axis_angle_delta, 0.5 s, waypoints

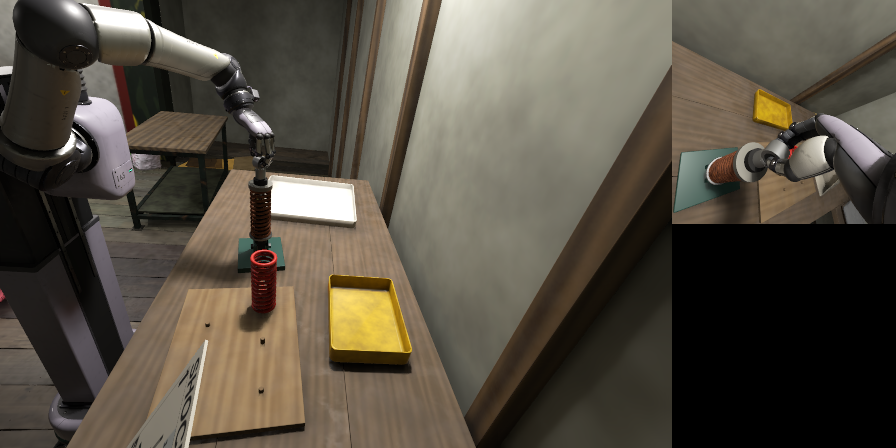R 463 -43 277, -1 0 -100, 79 -61 -1, 12, tips 13 27 104, 20 53 106, 5 52 105, -8 34 54. Base. Camera 572 -757 539, 10 86 -50, 99 -5 12

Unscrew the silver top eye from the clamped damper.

position: 0.0 0.0 0.0; rotation: 0.00 0.00 1.00 68.8; gripper: 0.0; thumb: 0.1 1.8 -0.7; index: -0.2 -1.2 -0.4; middle: 0.0 -1.0 -0.4; ring: 0.0 0.0 -0.4
base: 0.0 0.0 0.0
